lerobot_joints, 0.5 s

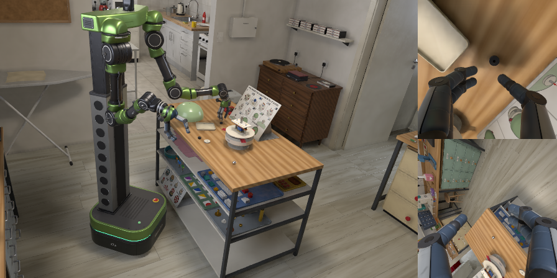R joints 27 -10 140 26 -55 154, 504 -360 325, 62 -12 -78, -78 -1 -62, 72, tips 0 -45 145, 12 44 147, -12 44 147. L joints 31 16 81 -21 -69 -141, 521 517 66, -3 -8 -100, 39 92 -8, 36, tips 0 27 145, 12 -26 146, -12 -26 147. Torso joints 717. Base. Camera 1010 -1755 1093, -22 86 -47, 95 29 9
{"right_j1.pos": 26.6, "right_j2.pos": -10.4, "right_j3.pos": 140.5, "right_j4.pos": 26.0, "right_j5.pos": -55.0, "right_j6.pos": 154.4, "right_grip.pos": 57, "right_thumb_x.pos": 0.0, "right_thumb_y.pos": -45.0, "right_thumb_z.pos": 145.1, "right_index_x.pos": 11.5, "right_index_y.pos": 44.1, "right_index_z.pos": 146.6, "right_middle_x.pos": -11.5, "right_middle_y.pos": 44.4, "right_middle_z.pos": 146.8, "left_j1.pos": 30.6, "left_j2.pos": 16.4, "left_j3.pos": 80.9, "left_j4.pos": -21.4, "left_j5.pos": -69.0, "left_j6.pos": -141.0, "left_grip.pos": 28, "left_thumb_x.pos": 0.0, "left_thumb_y.pos": 27.1, "left_thumb_z.pos": 145.4, "left_index_x.pos": 11.5, "left_index_y.pos": -25.6, "left_index_z.pos": 146.5, "left_middle_x.pos": -11.5, "left_middle_y.pos": -26.0, "left_middle_z.pos": 146.7, "t1.pos": 717.1, "forward.pos": 0.0, "left.pos": 0.0, "turn_left.pos": 0.0}

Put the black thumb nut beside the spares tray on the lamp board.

{"right_j1.pos": 26.6, "right_j2.pos": -10.3, "right_j3.pos": 140.4, "right_j4.pos": 26.0, "right_j5.pos": -55.0, "right_j6.pos": 154.4, "right_grip.pos": 58, "right_thumb_x.pos": 0.0, "right_thumb_y.pos": -45.0, "right_thumb_z.pos": 145.2, "right_index_x.pos": 11.5, "right_index_y.pos": 44.2, "right_index_z.pos": 146.5, "right_middle_x.pos": -11.5, "right_middle_y.pos": 44.8, "right_middle_z.pos": 146.8, "left_j1.pos": 33.2, "left_j2.pos": 15.5, "left_j3.pos": 77.8, "left_j4.pos": -21.4, "left_j5.pos": -64.0, "left_j6.pos": -141.1, "left_grip.pos": 28, "left_thumb_x.pos": 0.0, "left_thumb_y.pos": 26.4, "left_thumb_z.pos": 145.6, "left_index_x.pos": 11.5, "left_index_y.pos": -26.0, "left_index_z.pos": 147.2, "left_middle_x.pos": -11.5, "left_middle_y.pos": -25.9, "left_middle_z.pos": 146.7, "t1.pos": 717.1, "forward.pos": -0.1, "left.pos": -0.1, "turn_left.pos": 0.0}
